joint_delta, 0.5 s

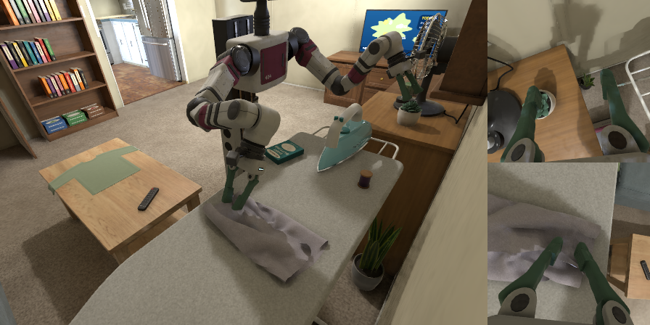R joints 28 70 74 -149 106 76, 411 -595 924, -5 -54 -84, -100 9 0, 22. L joints 50 8 101 12 -109 13, 605 193 990, 61 -11 -78, -11 -99 5, 100. Torso joints 685. Camera 764 -923 1367, -56 60 -57, 76 65 -6

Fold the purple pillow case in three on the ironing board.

R482475498480481512500 L501499499499500500500
